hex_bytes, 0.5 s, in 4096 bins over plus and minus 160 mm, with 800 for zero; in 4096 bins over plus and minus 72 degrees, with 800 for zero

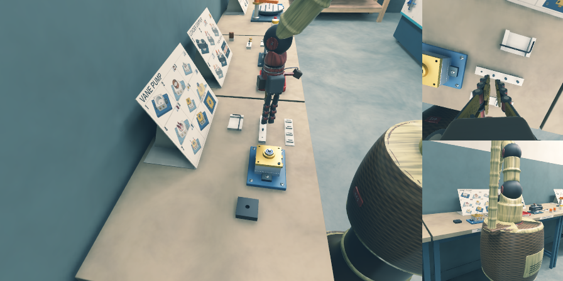R 182 535 711, 0 100 -1, -11 1 99, 13. Camera 613, -3 67 74, 100 4 0

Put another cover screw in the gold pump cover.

8028308EC800800800E6F
